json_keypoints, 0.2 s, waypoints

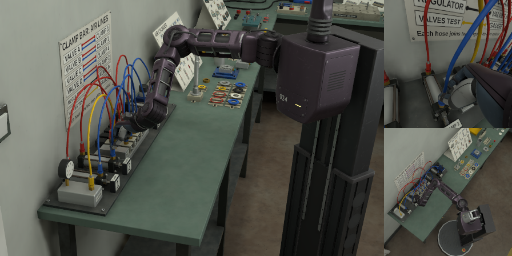R 504 -395 102, 51 -3 -86, -6 -100 1, 0, tips 16 31 104, 15 46 105, 5 38 52, -8 35 47, -18 35 43. Base. Camera 1131 990 924, -50 -74 -45, -84 55 3
{"arm": {"points": [442.0, -390.5, 204.5, 504.1, -384.7, 101.5, 503.0, -404.6, 101.7], "thumb": [15.9, 30.8, 103.7], "index": [14.8, 45.8, 104.6], "middle": [5.1, 38.1, 52.5], "ring": [-8.0, 35.0, 47.5], "little": [-18.2, 34.9, 42.9]}, "base": [0.0, 0.0, 0.000]}

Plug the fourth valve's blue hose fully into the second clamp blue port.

{"arm": {"points": [443.3, -392.8, 207.2, 504.4, -386.4, 103.7, 503.3, -406.3, 103.7], "thumb": [16.0, 53.8, 92.7], "index": [18.1, 23.9, 93.3], "middle": [5.1, 37.6, 52.7], "ring": [-8.0, 35.2, 47.3], "little": [-17.9, 34.5, 43.3]}, "base": [0.1, 0.1, 0.000]}
